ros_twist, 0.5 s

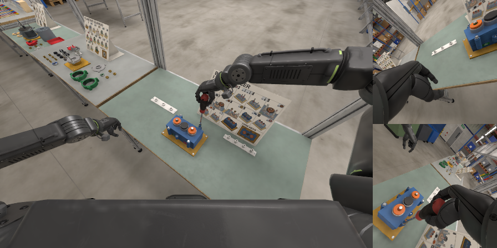R 510 -77 1154, 0 0 -100, 50 86 0, 26, tips 13 20 104, 20 59 105, 5 58 105, -9 36 47, -18 36 42. L 421 324 1042, 0 0 -100, -99 17 0, 10, tips 13 -24 105, 13 -56 106, 5 -37 62, -9 -34 55, -18 -33 50. Base. Head 0 56. Camera 124 1 1550, 56 0 -83, 0 -100 0

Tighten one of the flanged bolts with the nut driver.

right_twist: {linear: {x: 0.000, y: 0.001, z: -0.006}, angular: {x: 0.01, y: 0.00, z: -0.11}}
right_gripper: {position: 0.011}
right_thumb: {thumb_x: 0.000, thumb_y: 0.000, thumb_z: 0.000}
right_index: {index_x: 0.000, index_y: 0.000, index_z: 0.000}
right_middle: {middle_x: 0.000, middle_y: 0.000, middle_z: 0.000}
right_ring: {ring_x: 0.000, ring_y: 0.000, ring_z: 0.000}
right_little: {little_x: 0.000, little_y: 0.000, little_z: 0.000}
left_twist: {linear: {x: 0.000, y: 0.000, z: 0.000}, angular: {x: 0.00, y: 0.00, z: 0.00}}
left_gripper: {position: 0.010}
left_thumb: {thumb_x: 0.000, thumb_y: 0.000, thumb_z: 0.000}
left_index: {index_x: 0.000, index_y: 0.000, index_z: 0.000}
left_middle: {middle_x: 0.000, middle_y: 0.000, middle_z: 0.000}
left_ring: {ring_x: 0.000, ring_y: 0.000, ring_z: 0.000}
left_little: {little_x: 0.000, little_y: 0.000, little_z: 0.000}
cmd_vel: {linear: {x: 0.000, y: 0.000}, angular: {z: 0.000}}
head: {pan: 0.00, tilt: 0.00}
